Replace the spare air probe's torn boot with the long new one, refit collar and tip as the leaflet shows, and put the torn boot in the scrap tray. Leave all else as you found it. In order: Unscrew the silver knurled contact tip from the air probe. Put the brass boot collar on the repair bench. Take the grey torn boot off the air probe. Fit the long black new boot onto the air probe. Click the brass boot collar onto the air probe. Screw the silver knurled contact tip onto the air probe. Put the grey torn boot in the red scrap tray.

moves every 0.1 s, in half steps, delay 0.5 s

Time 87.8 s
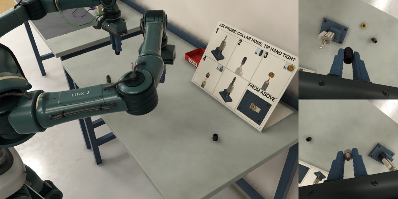C538 R494647467500600500403500524018e482602394 L454650529499600499434501575018e380601535

L517510488
L511508493
L505506497
L501502498
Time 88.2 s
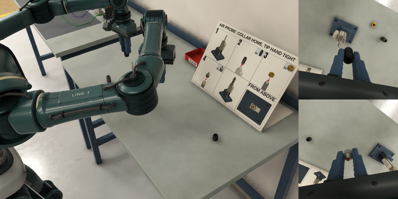C538 R494647467500600500403500524018e482602394 L463649523500600499434501575018e389602527

hold
hold
L500504500
L499508502
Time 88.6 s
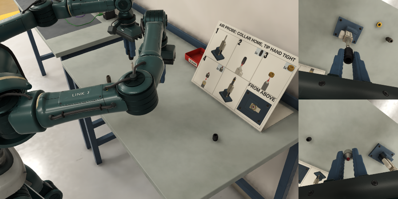C538 R494647467500600500403500524018e482602394 L467652520500600499434501575018e392603522

L499512502
L499514502
L500512500
L500508500
hold
